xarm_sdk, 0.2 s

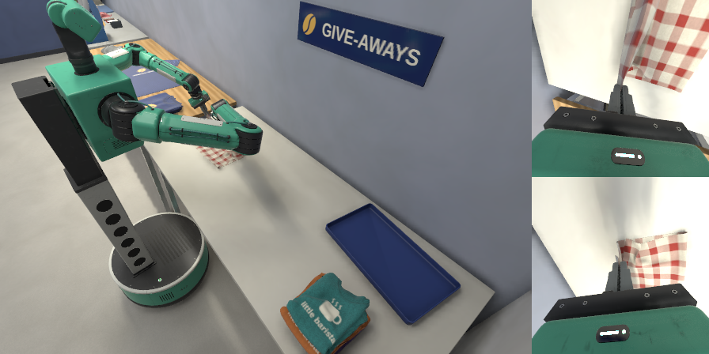R 542 -167 125, 27 -2 -96, -96 10 -27, 2. L 580 170 126, 27 -2 -96, -96 10 -27, 2. Base. Camera -102 -1144 950, 48 55 -69, 75 -66 0
right.set_servo_cartesian([542.5, -166.7, 124.7, -164.3, 0.5, -95.7])
right.set_gripper_position(18)
left.set_servo_cartesian([580.5, 169.9, 125.8, -164.2, 0.3, -95.6])
left.set_gripper_position(19)
base.move(0.0, 0.0, 0.0)

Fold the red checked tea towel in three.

right.set_servo_cartesian([516.6, -165.5, 113.8, -161.9, 0.4, -95.7])
right.set_gripper_position(0)
left.set_servo_cartesian([552.5, 170.3, 114.9, -161.7, 0.7, -95.6])
left.set_gripper_position(15)
